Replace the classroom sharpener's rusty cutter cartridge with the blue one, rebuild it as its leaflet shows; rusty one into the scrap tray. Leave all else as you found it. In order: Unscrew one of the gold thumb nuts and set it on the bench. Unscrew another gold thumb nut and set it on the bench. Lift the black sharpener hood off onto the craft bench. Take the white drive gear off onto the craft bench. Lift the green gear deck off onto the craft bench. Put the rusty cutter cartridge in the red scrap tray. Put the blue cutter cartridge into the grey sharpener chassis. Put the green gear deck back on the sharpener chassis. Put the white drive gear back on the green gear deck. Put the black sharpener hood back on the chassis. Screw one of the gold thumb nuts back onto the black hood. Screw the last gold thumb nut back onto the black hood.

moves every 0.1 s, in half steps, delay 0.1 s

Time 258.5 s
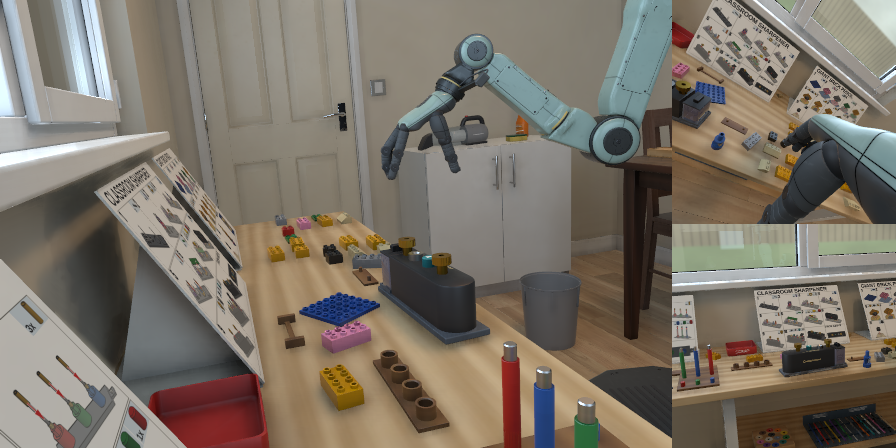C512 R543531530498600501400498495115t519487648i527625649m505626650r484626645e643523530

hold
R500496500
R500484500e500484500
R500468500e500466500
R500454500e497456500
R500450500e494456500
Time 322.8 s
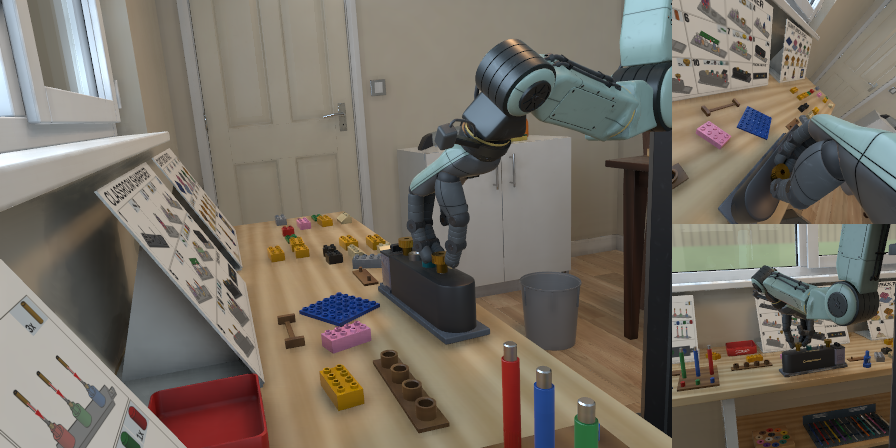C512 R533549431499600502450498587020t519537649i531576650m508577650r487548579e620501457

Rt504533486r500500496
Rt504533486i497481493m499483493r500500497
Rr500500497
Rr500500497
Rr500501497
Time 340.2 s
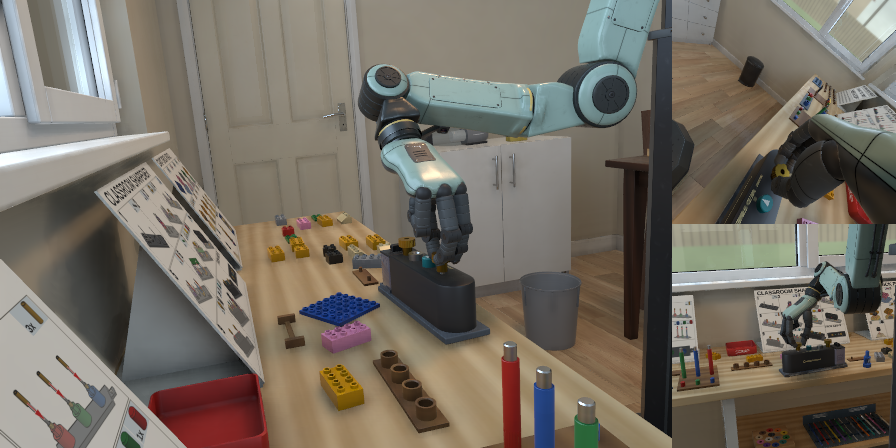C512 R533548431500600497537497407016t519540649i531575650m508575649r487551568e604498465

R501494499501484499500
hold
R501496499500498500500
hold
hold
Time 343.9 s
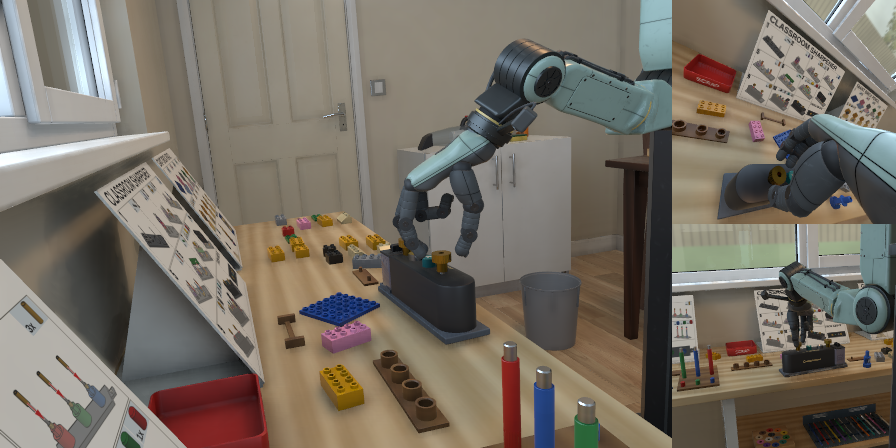C512 R533546431497600501405497532039t519527648i531585650m508585650r487548580e637503469

R500502497500572497500
R501500499500574497500
R500500500501564499500
R500500500501548499500
R501502499500530497500
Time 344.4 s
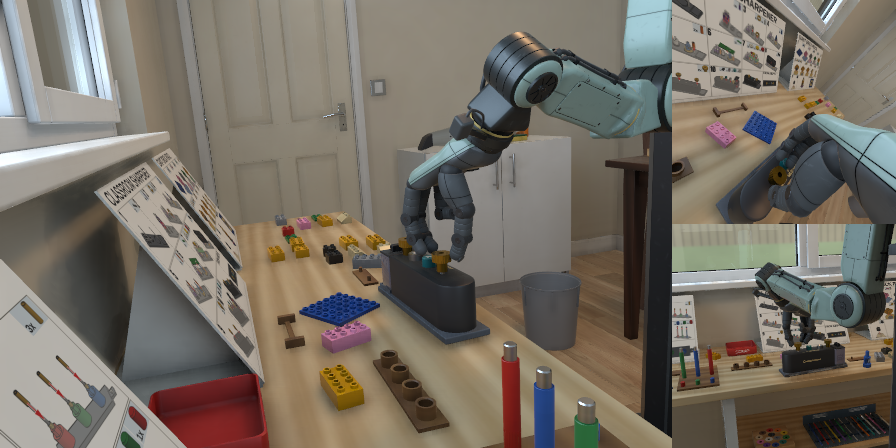C512 R532547431498600502443497582039t519527648i531585650m508585650r487548580e623502460

R500506497
R500508497
R501506499
hold
hold
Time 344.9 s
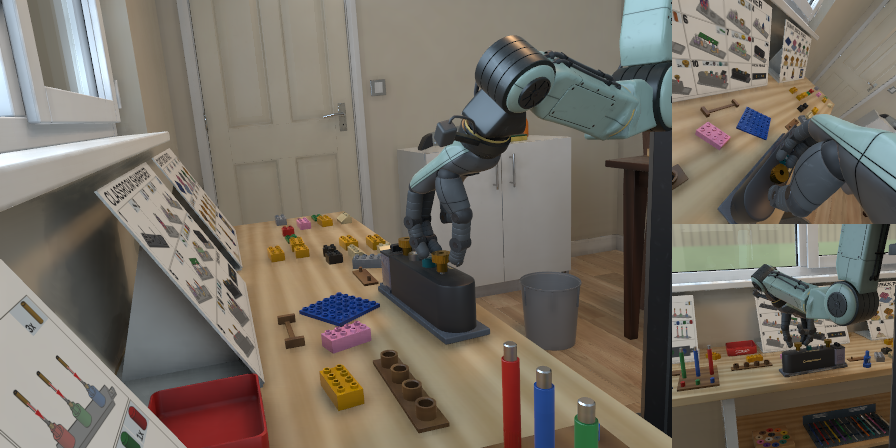C512 R533548431499600502451498587039t519527648i531585650m508585650r487548580e620501457

Rt500499500i500501500m501499499
Rt500503500i500497500m501496499
Rt500504500i500496500m500495500
hold
Rt500503500i500496500m500496500
Rt500503500i500496500m500495500
Ri500496500m500495500
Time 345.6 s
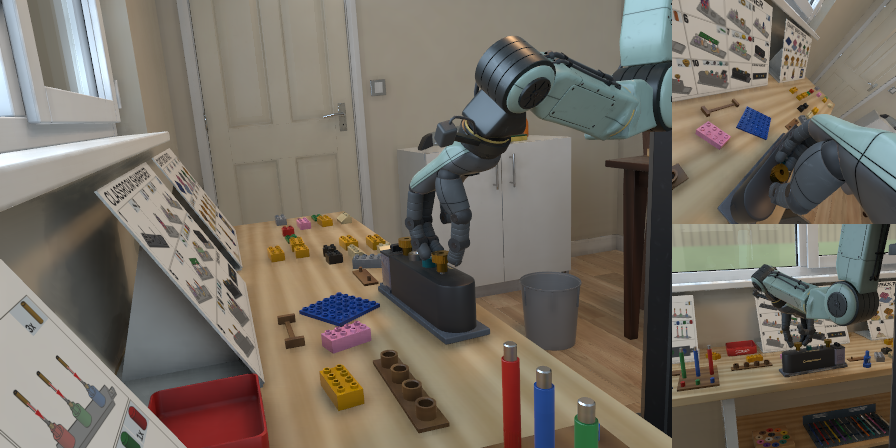C512 R533548431499600502450498587030t519531648i531581650m508580650r487548580e620501457

Rt500503500i500496500m500495500
Rt500503500i500496500m500500499
Rt500503500i500496500m500501499
Rt500503500i499501500m500501500
Rt500506499i499496499m500496499r500500499
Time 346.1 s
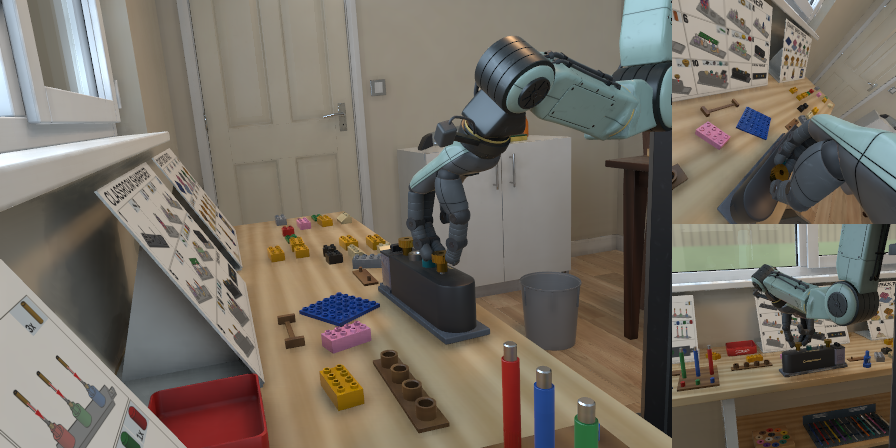C512 R533548431499600502450498587022t520536648i531576650m508577650r487548580e620501457

Rt502519494i498489497m499490497r500500497
Rt504531488i497482494m499484493r500500496
Rr500500496
Rt502522492i498487496m500490496r500500496
Rr500500497
Rr500501497
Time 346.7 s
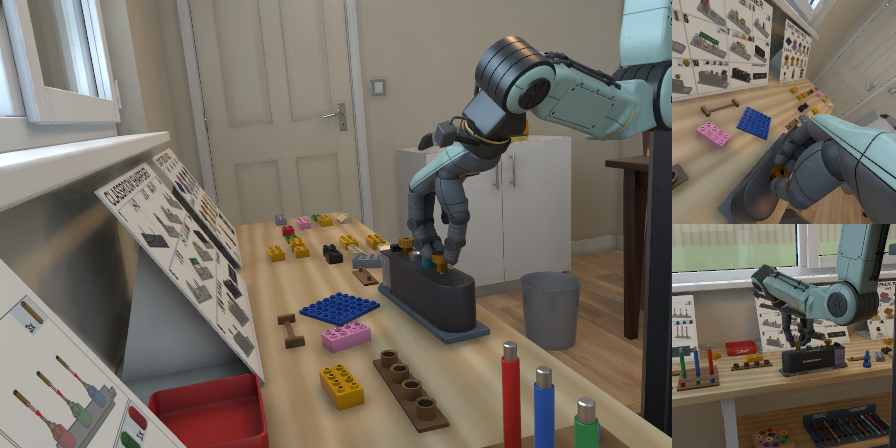C512 R533548431499600502450498587017t520538648i531575650m508574649r487548575e620501457

Rr500501497
hold
R500500500500496500500r500501497
R500500500500488500500
R500500500500478500500
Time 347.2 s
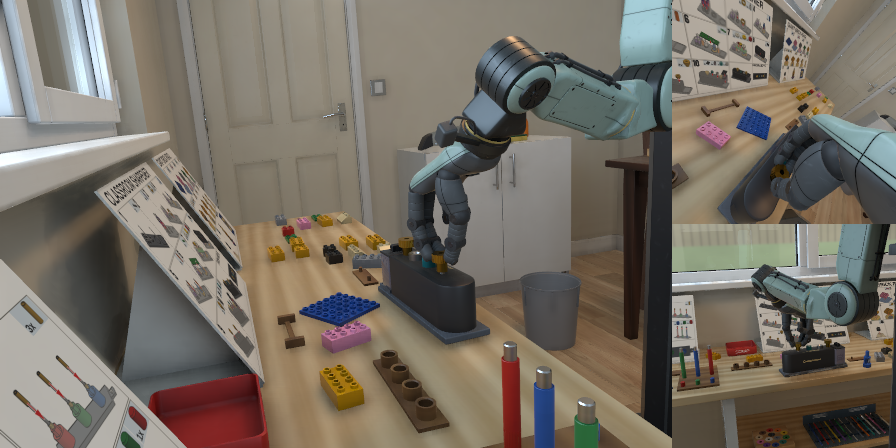C512 R533548431499600502449498586017t520538648i531575650m508574649r487549570e620501457

R500500500500468500500r500502498
R500500500500464500500
R501500499500464500500
R500500500500464500500
R500500500499462501500t502524491i498486495m499489495
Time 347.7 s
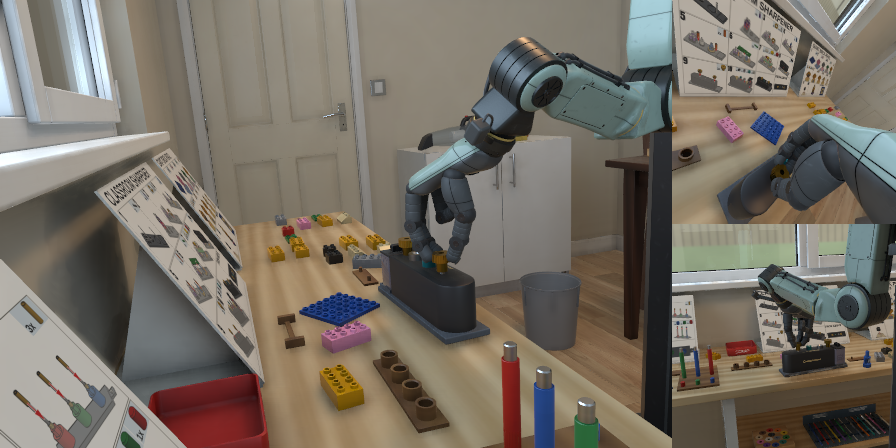C512 R533548430499600503427497568017t519538648i531575650m508575649r487552567e627502462

R500498500499462501500t503528489i498485494m499487494
R500498500500464500500t502522493i498488496m500490496
R501498501500464500500t503525491i497486495m500488495
R501498501499464501500t504529488i497484494m500487494
R501498501499464501500t503526491i497486495m500488495
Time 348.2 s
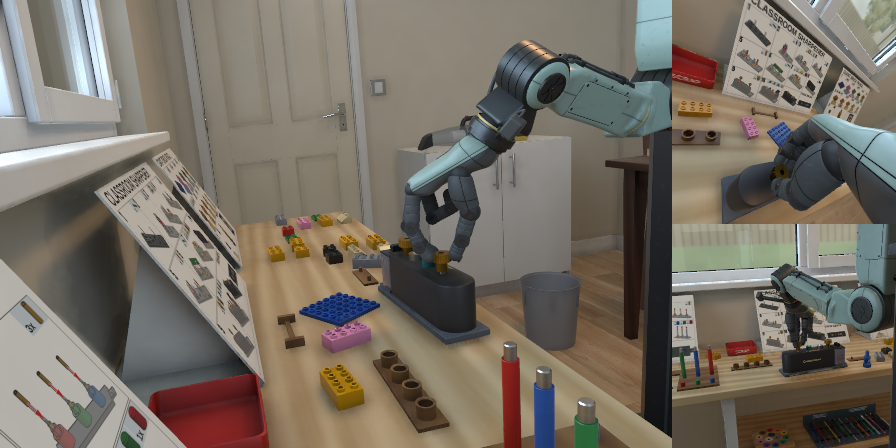C512 R533548430498600502408498538017t519538648i531574650m508574649r487552567e634503468

R501498501500464500500t504529488i497484494m499487494
R500498500500464500500t504532486i497482493m499485493
R500498500500464500500
R501498501499464501500t504532487
R500498500499464501500
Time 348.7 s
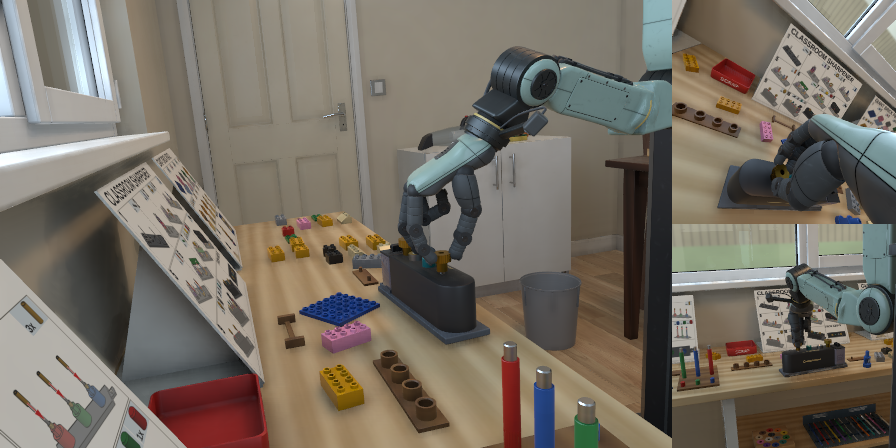C512 R533548430498600502400498504016t519539647i531574650m507574649r487552567e640503471

R500498500500464500500
R501498501500464500500
R501498501499464499500
R500498500499464499500
R500498500500464500500
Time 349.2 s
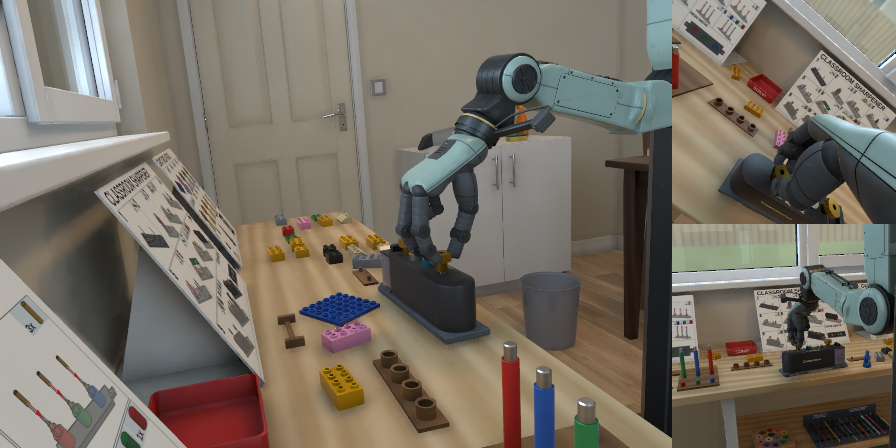C512 R533548430497600500405498470016t519539648i531574649m507574649r487552567e642502470

R500496500500462500500
R500498500500462500500
R500498500500464500500
R501496501500464500500
R500496500500464500500
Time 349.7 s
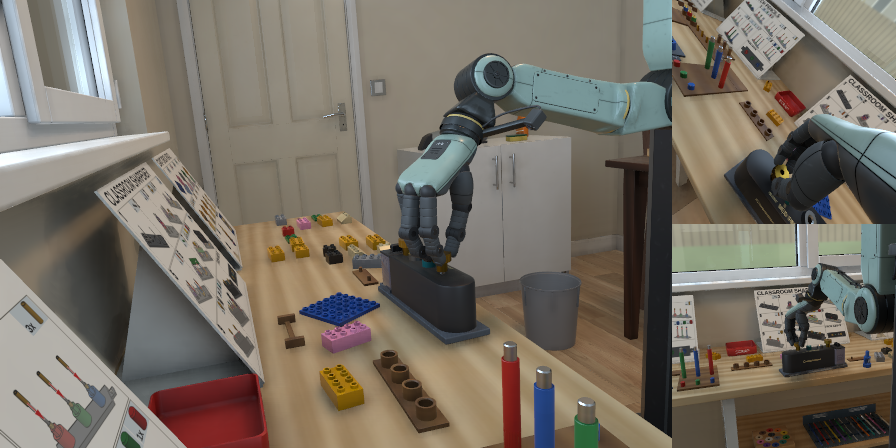C512 R533548431497600499421497438016t519539648i531574649m507574649r487552567e639503468

R500498500500464500500
R500496500500464500500t504529489i497484494m500487494
R500496500500464497500t504530488i497483494m500486494
R500498500500464497500t505532487m500485493
R500498500500464500500i496482493
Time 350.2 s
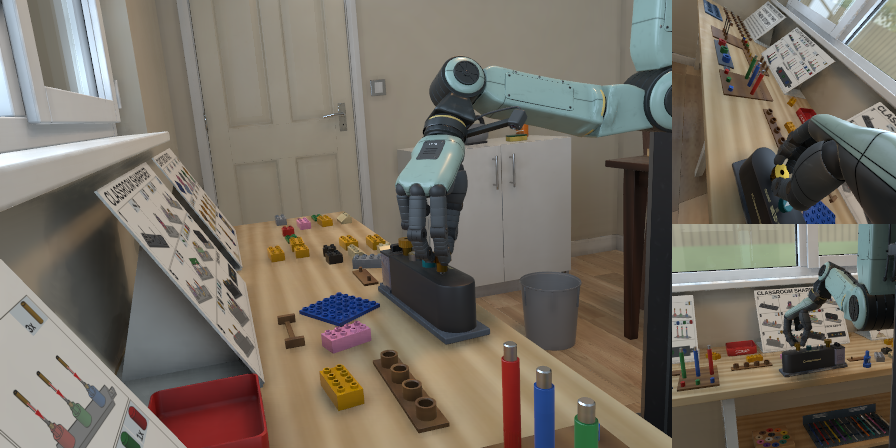C512 R533548431498600498447497415016t519539648i531574649m507574649r487552567e631503467

R500496500500464500500
R500496500500464500500t504529489i497484494m499487494
R500496500500462500500t504532487i497482493m499485493
R500496500501462499500t504529489i497484494m500487494
R500498500501464499500t503523492i497486496m501490496
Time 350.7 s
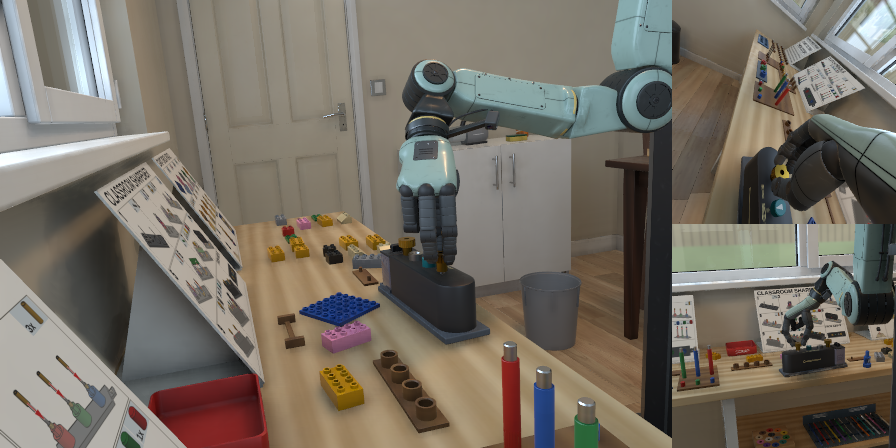C512 R533548431498600498480497402016t519539648i531574649m507574649r487552567e620502467

R500498500499464499500t503527490i497484495m500488495
R501496501499464499500t503525491i498485495m500489495
R500498500501464499500t503522493i498487495m500490496
R500498500501464499500
R501496501500464500500
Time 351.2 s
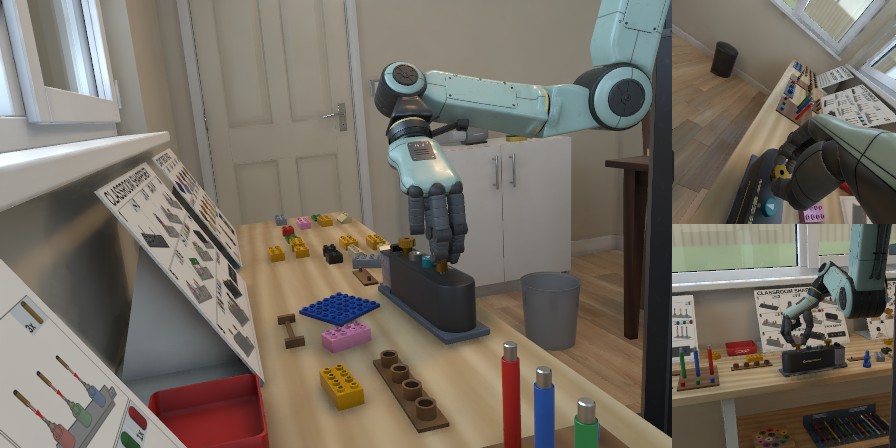C512 R533548431499600497515497401017t519538648i531574650m508574649r487552567e609500466

R501498501500464500500
R500498500501468499500t503524491i498486495m500489495
R500496500501476499500t503522492i498487496m500490496
R501496501500486500500
hold
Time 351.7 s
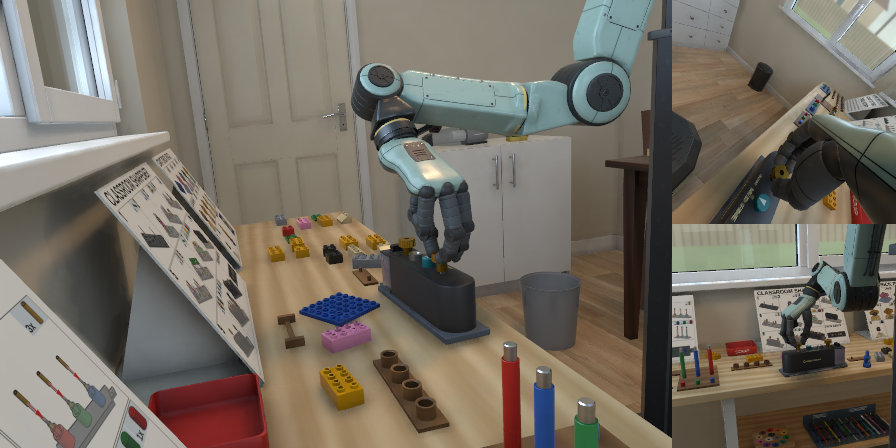C512 R533548431500600498544498410017t519538648i531574650m508574649r487552567e600497465

Rt503526491i497485495m499488495
Rt504529489i497484494m499486494
Rt504531487i497483493m499485493
R500498500t502515495i498492497m500493497
R500500500t500499500i500501500m501500500
Rm501501500
Rt500499500i500501500m500501500
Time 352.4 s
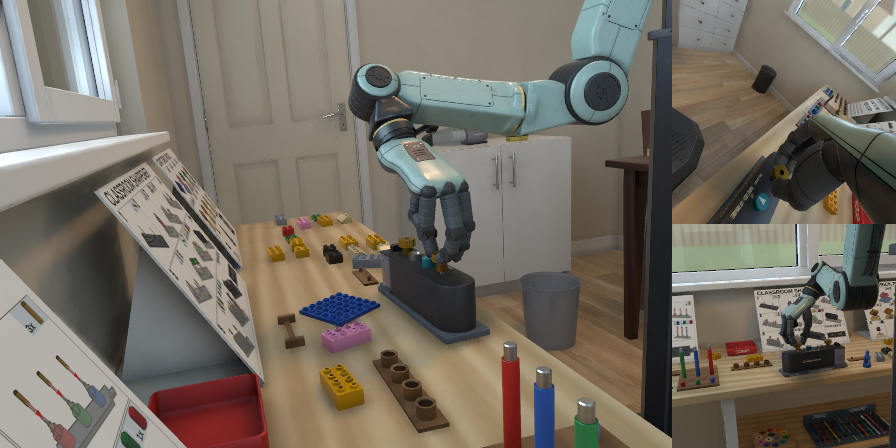C512 R533548431500600497546497411019t519537648i532575650m508575650r487552567e600497464

Rm500501500
Rt500499500i500501500m500502500
Rt500495500i500506500m500505500r500499501
Rt501491500i499510500m500509500r500498506
R501490499t501493500i499507500r500497508
R503480497m500503500r500498508
R501484496r500499506
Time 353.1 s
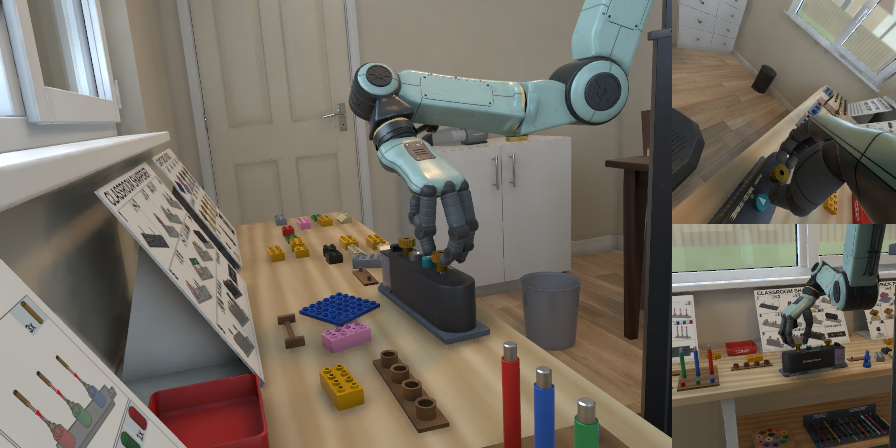C512 R534547431500600497546498411037t519528648i531585650m508585650r487549573e600497464

Rt500500501r500500504
R500500500
Rr500500501
hold
hold
Re500490500
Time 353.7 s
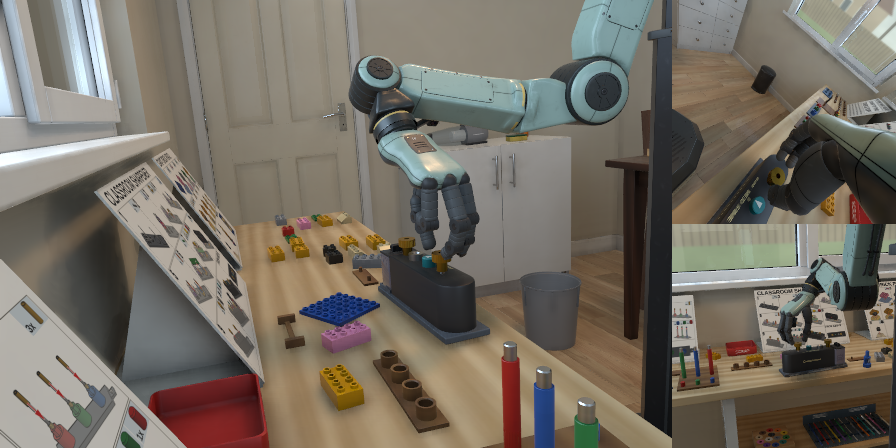C512 R534545431500600497546498411038t519528649i531585650m508585650r487548579e600497464

R500502500e500482500
R500502500e500478500
Re503474500
Re503468500
Re500464500
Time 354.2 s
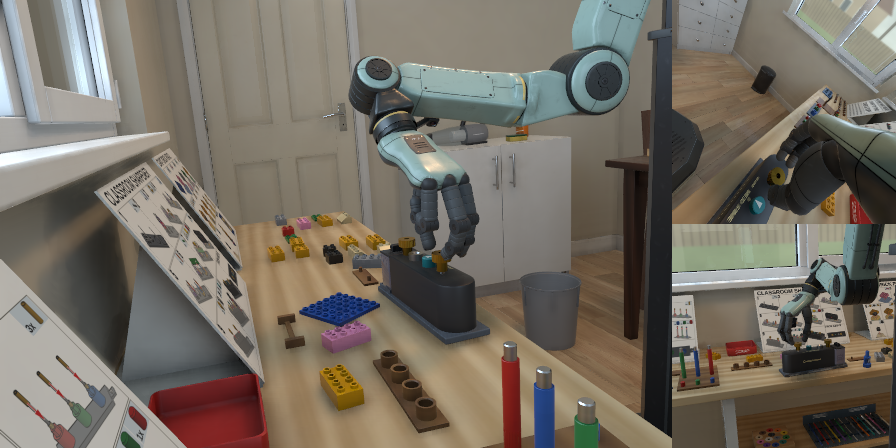C512 R534545431501600497546497411038t519528649i531585650m508585650r487548579e600492464

Re500462500
Re500460500
Re499458499
Re497458500
Re497460500
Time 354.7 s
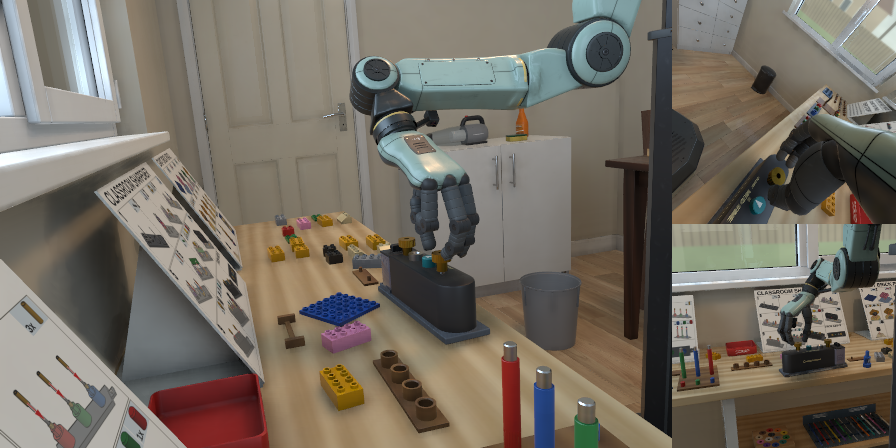C512 R534545431501600497546497411038t519528649i531585650m508585650r487548579e600482464

Re497464500
Re497468500
R500498500e497472500
Re497478500
R500498500
